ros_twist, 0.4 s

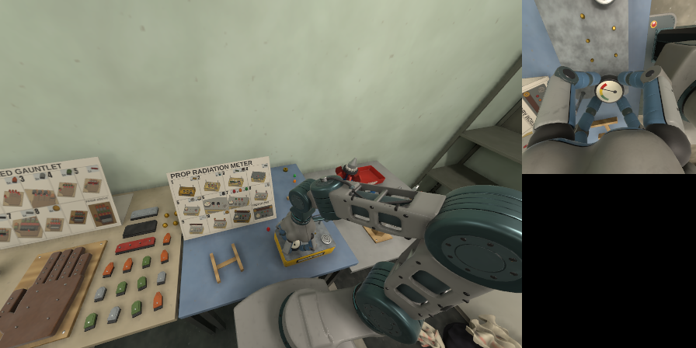R 280 -50 112, 0 0 -100, -63 77 0, 47, tips 0 -32 157, 33 0 157, 0 33 157, -33 0 157. Base. Camera 20 142 724, 71 -19 -68, -25 -97 0

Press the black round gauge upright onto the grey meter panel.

twist: {linear: {x: 0.000, y: 0.000, z: -0.040}, angular: {x: 0.00, y: 0.00, z: 0.11}}
gripper: {position: 0.032}
thumb: {thumb_x: 0.000, thumb_y: 0.000, thumb_z: 0.000}
index: {index_x: 0.000, index_y: 0.000, index_z: 0.000}
middle: {middle_x: 0.000, middle_y: 0.000, middle_z: 0.000}
ring: {ring_x: 0.000, ring_y: 0.000, ring_z: 0.000}
cmd_vel: {linear: {x: 0.000, y: 0.000}, angular: {z: 0.000}}
